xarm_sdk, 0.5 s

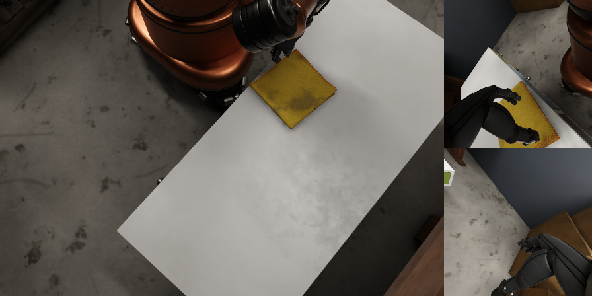R 427 -168 709, -1 0 -100, 100 0 -1, 81, tips 13 -10 103, 18 89 104, 3 90 105, -11 90 102. L 47 388 546, -23 3 -97, -97 0 23, 61, tips 12 -3 105, 20 -77 106, 5 -78 105, -8 -34 56. Camera 595 685 1678, -18 -20 -96, -66 75 -3
right.set_servo_cartesian([427.4, -168.1, 709.5, -179.7, -0.2, 90.0])
right.set_gripper_position(850)
right.move_thumb(12.6, -10.3, 103.3)
right.move_index(17.7, 89.0, 104.3)
right.move_middle(3.3, 89.6, 105.3)
right.move_ring(-10.5, 89.9, 102.2)
left.set_servo_cartesian([47.0, 387.8, 546.1, 166.5, 1.6, -90.1])
left.set_gripper_position(647)
left.move_thumb(12.4, -3.4, 104.9)
left.move_index(19.5, -76.6, 106.3)
left.move_middle(5.2, -78.0, 105.2)
left.move_ring(-8.4, -34.0, 55.5)

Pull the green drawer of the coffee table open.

right.set_servo_cartesian([427.6, -168.1, 709.3, -179.7, -0.2, 90.0])
left.set_servo_cartesian([162.5, 369.5, 550.2, 169.8, 7.6, -90.6])
left.set_gripper_position(476)
left.move_thumb(12.4, -12.7, 104.8)
left.move_index(19.5, -70.5, 105.4)
left.move_middle(5.2, -70.0, 105.2)
left.move_ring(-8.4, -34.0, 55.6)
